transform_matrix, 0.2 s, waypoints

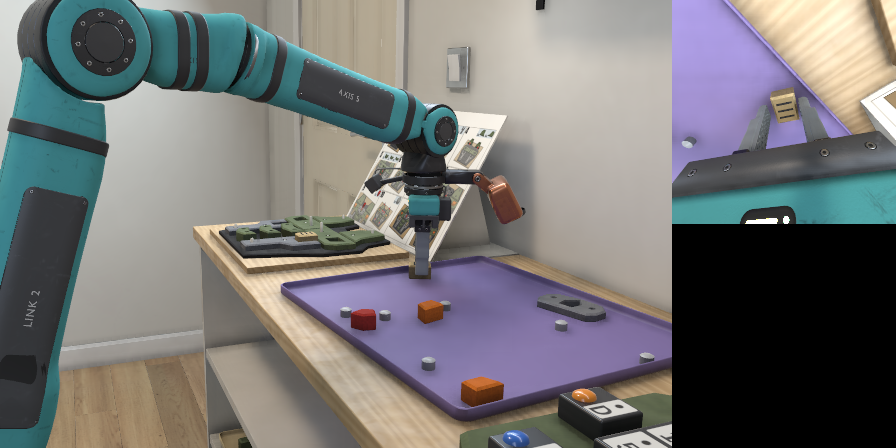R 672 355 28, 0 0 -100, 24 97 0, 38. Base. Camera 372 -739 333, 14 97 -21, 99 -14 0
matrix: -0.972 0.236 -0.003 0.672 0.236 0.972 -0.001 0.355 0.003 -0.002 -1.000 0.028; gripper: 0.038
base: 0.000 0.000 0.000

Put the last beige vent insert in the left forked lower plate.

matrix: -0.972 0.235 -0.003 0.672 0.235 0.972 -0.001 0.355 0.003 -0.002 -1.000 0.027; gripper: 0.012
